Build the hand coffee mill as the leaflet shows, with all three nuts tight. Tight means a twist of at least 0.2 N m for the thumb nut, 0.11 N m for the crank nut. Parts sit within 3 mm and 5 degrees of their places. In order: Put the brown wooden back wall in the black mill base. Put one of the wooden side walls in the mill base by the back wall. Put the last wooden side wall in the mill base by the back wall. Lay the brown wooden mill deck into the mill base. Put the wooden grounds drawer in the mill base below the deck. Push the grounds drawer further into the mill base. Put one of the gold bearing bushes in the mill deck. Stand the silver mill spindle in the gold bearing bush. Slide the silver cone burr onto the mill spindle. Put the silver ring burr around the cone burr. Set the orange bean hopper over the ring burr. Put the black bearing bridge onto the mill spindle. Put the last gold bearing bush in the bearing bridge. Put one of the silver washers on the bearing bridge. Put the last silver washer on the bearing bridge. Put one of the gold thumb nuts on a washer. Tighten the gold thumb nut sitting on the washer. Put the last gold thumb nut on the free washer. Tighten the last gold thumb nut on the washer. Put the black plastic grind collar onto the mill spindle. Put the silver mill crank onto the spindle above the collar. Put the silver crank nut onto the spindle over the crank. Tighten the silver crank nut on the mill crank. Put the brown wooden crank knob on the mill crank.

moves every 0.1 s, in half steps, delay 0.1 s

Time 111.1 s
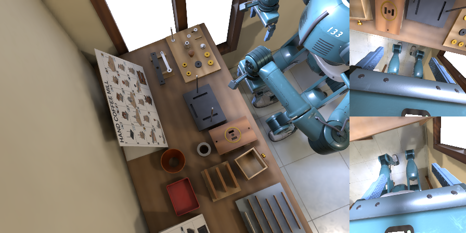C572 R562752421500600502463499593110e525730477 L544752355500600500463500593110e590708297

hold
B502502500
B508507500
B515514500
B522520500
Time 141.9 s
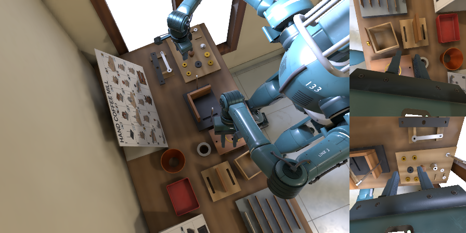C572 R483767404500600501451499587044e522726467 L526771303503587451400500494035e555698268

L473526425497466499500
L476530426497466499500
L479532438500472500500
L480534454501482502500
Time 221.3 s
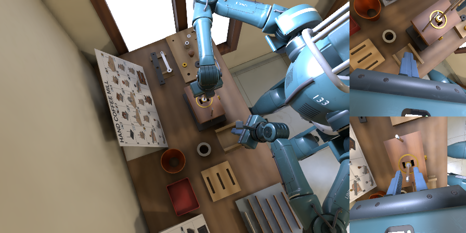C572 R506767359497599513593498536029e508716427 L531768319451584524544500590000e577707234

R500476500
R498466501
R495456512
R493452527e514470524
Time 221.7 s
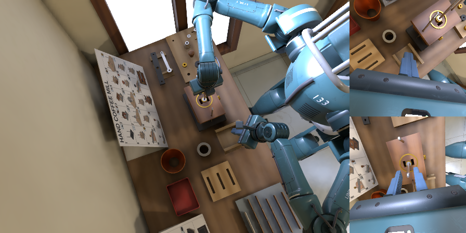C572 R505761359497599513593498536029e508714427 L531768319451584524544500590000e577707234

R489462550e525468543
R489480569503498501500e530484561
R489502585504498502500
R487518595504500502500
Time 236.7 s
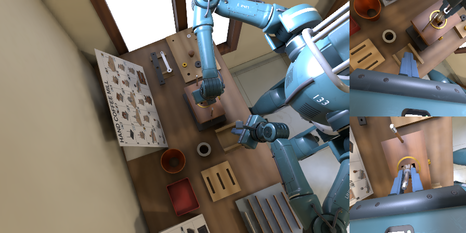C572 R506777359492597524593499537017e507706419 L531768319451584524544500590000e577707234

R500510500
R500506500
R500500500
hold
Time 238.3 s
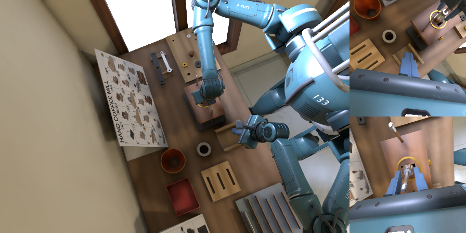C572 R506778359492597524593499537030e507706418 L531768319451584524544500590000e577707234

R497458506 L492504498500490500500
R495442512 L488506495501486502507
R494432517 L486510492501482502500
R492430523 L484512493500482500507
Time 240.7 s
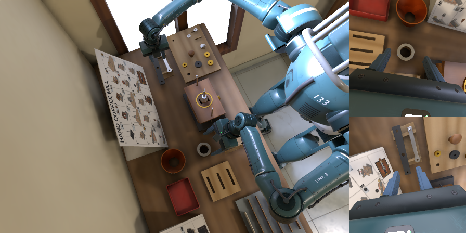C572 R456779406502600500596498529040e518716447 L507789311445581482468500595078e558722252

R489570504 L483538494
R490566503 L488538495
R493550504 L494530497
R495534503 L497518499
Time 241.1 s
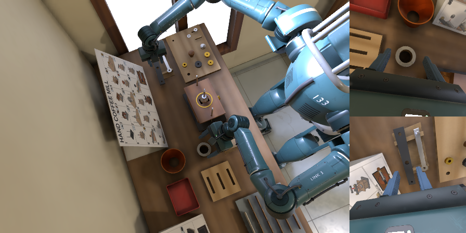C572 R452794408502600500596498529040e516721443 L503798310445581479463499593078e557728254

R498516501 L498506501
hold
hold
hold
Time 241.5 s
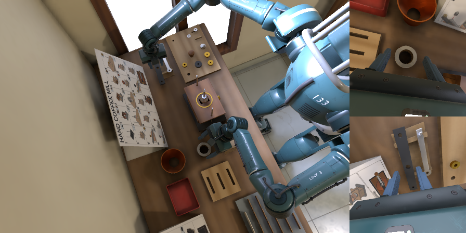C572 R452798408502600500596498529040e515723443 L503800310445581479463499593078e556729255

L500504500
L500506500500500500503
L500512500
L502516499500500500492
L502518499
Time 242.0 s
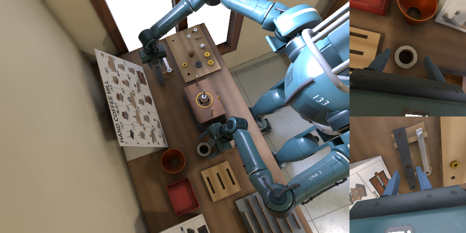C572 R452798408502600500596498529040e515723443 L503802310445581479463499593081e556730255

L500518500497498499492
L500518500
L500516500500500500500
L502512499
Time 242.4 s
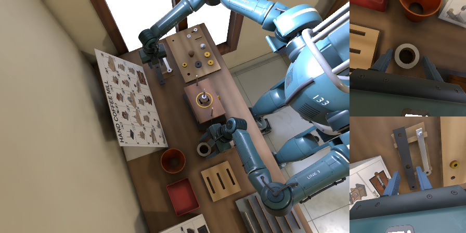C572 R452798408502600500596498529040e515723443 L503806310446581477462501593071e556732256

L502508499
hold
L500502500500500500503
L500500500500500500474
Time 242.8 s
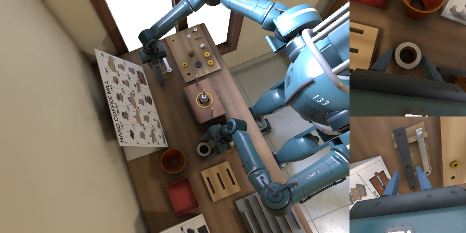C572 R452798408502600500596498529040e515723443 L503808309446581478463500593071e556734256

hold
hold
hold
hold
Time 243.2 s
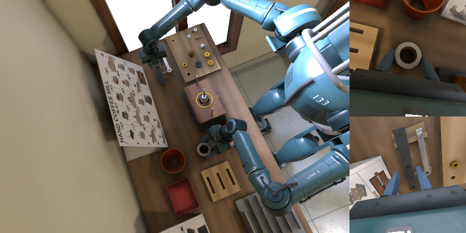C572 R452798408502600500596498529040e515723443 L503808309446581478463500593060e556734256

hold
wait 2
L500490500
L503480501
L503460501
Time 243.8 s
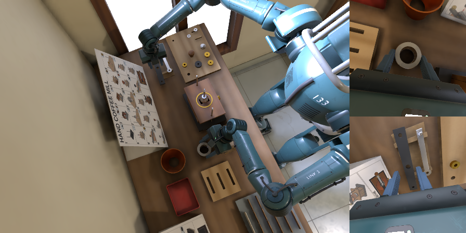C572 R452798408502600500596498529040e515723443 L503807309446581478463500593059e556733256

L503446501
L501434502
L504430502
L505422504
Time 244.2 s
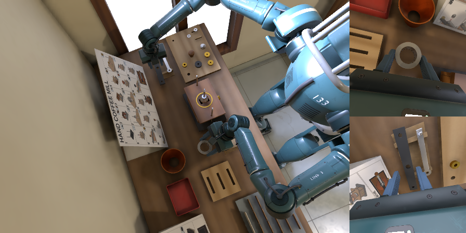C572 R452798408502600500596498529040e515723443 L504795310446581478463500593059e556727254

L505416509
L505412513
L506410515
L506412515
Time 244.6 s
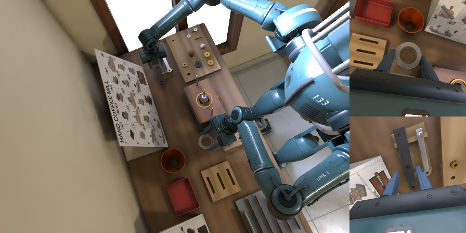C572 R452798408502600500596498529040e515723443 L505776312446581478463500593059e557717254

L509416516
L511420519
L508428526
L502452545
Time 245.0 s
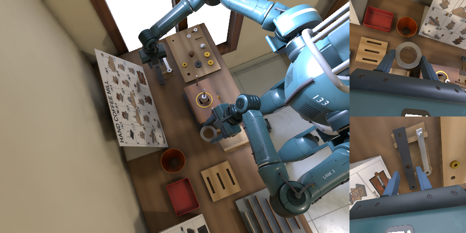C572 R452798408502600500596498529040e515723443 L507759316446581478463500593059e558707255

L498472565
L496480574
L497482575
L497482575
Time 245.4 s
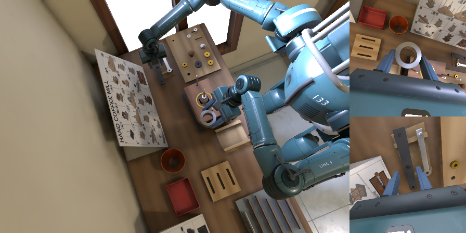C572 R452798409502600500596498529040e515723443 L507752329446581478463501593059e553703267

L498484577500502500500
L498484577
L498484573
L495490563
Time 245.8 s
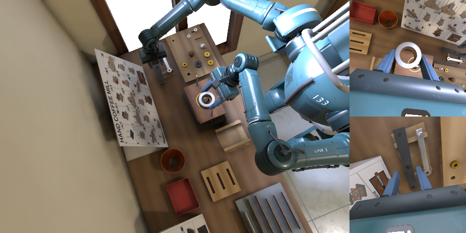C572 R452798408502600500596498529040e515723443 L506749346446582478463501593059e550701283

L493502552
L494514542
L496520532
L498526517
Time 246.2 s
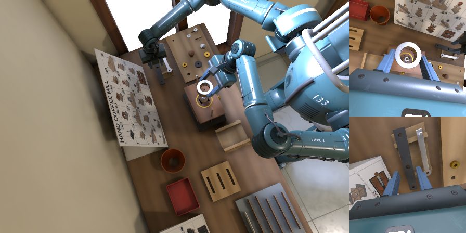C572 R452798408502600500596498529040e515723443 L505751357446581478463501593059e548701295

R500500500 L500532504
L502536499
L502536499
L502538499
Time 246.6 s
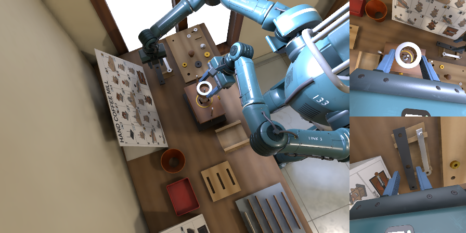C572 R452798408502600500596498529040e515723443 L505758358446581478463501593059e548704297

L503540501
L503540501
L503540501
L503540501
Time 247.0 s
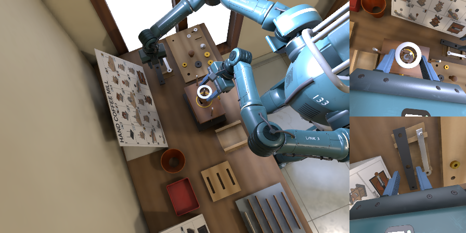C572 R452798409502600500596498529040e515723443 L505767358446581478463501593059e547708297

L500536500
L500526500
L499514498
L499506498
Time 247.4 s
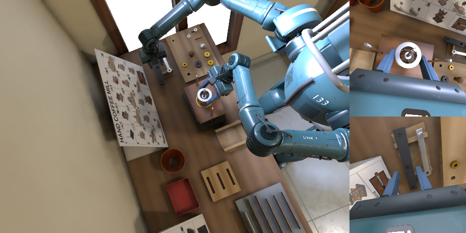C572 R452798408502600500596498529040e515723443 L505775358446581478463501593059e546712298

hold
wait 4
L501500502
L501502502
L501504502
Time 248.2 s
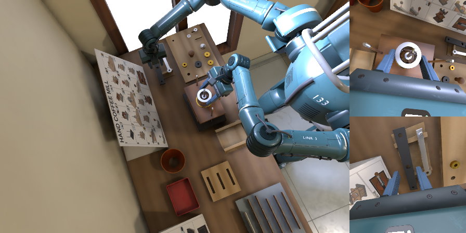C572 R452798408502600500596498529040e515723443 L505775358446581478463501593059e546713298

L501504502
L502504503
L499506503
L501508502
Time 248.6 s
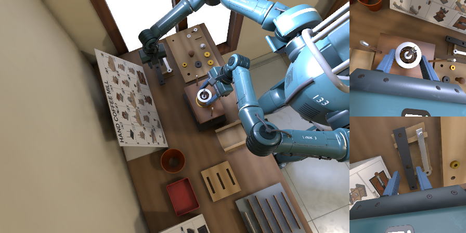C572 R452798408502600500596498529040e515723443 L505777359446581478463501593059e546713299

L503508501
L502508499
L500508500
L498506501
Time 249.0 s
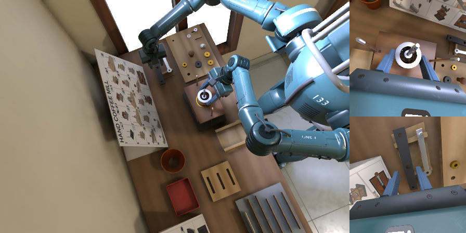C572 R452798409502600500596498529040e515723443 L505779359446581478463501593059e546714299

L499506503
L501506502
hold
L500500500
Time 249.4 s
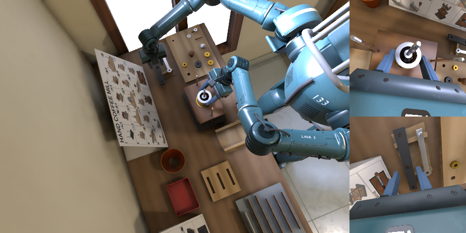C572 R452798409502600500596498529040e515723443 L505781359446581478463501593059e546715300

hold
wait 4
L501500497
hold
L501500497
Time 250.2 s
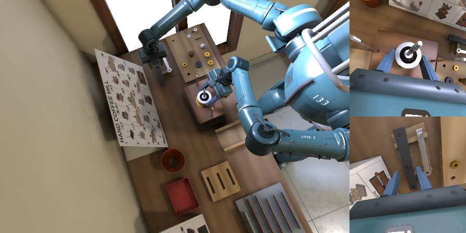C572 R452798409502600500596498529040e515723443 L505781359446581478463501593059e546716300

L501502497
hold
L500502500
L501504502
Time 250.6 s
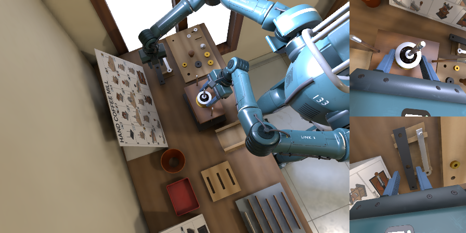C572 R452798408502600500596498529040e515723443 L505782358446581478463501593059e546716299

L500506500
L500504500
L500506500
L500508500
